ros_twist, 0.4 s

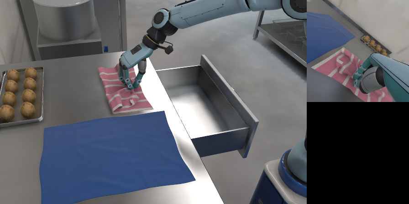R 646 567 871, 0 2 -100, -7 100 2, 0, tips 17 48 148, 24 65 150, 4 65 149, -15 65 144, -34 67 130. Camera -235 748 1509, 75 -22 -63, -27 -96 3

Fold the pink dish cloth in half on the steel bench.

twist: {linear: {x: -0.002, y: -0.012, z: 0.000}, angular: {x: 0.00, y: 0.00, z: 0.00}}
gripper: {position: 0.009}
thumb: {thumb_x: 0.000, thumb_y: -0.006, thumb_z: -0.001}
index: {index_x: 0.002, index_y: 0.007, index_z: -0.001}
middle: {middle_x: 0.000, middle_y: 0.008, middle_z: 0.000}
ring: {ring_x: 0.000, ring_y: 0.010, ring_z: 0.000}
little: {little_x: 0.001, little_y: 0.008, little_z: -0.001}
